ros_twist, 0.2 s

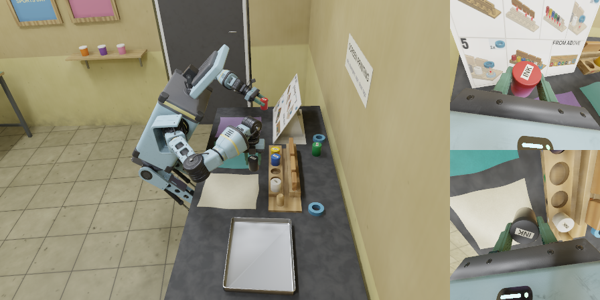R 484 -346 146, 0 0 -100, 100 0 0, 48. L 525 304 127, 83 -34 -44, -38 -92 0, 48. Base. Camera 579 -1587 1112, -15 80 -58, 99 12 -9

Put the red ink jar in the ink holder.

right_twist: {linear: {x: 0.071, y: 0.000, z: -0.010}, angular: {x: 0.00, y: 0.00, z: 0.00}}
right_gripper: {position: 0.038}
left_twist: {linear: {x: 0.013, y: -0.186, z: 0.000}, angular: {x: 0.00, y: 0.00, z: -0.20}}
left_gripper: {position: 0.038}
cmd_vel: {linear: {x: 0.000, y: 0.000}, angular: {z: 0.00}}
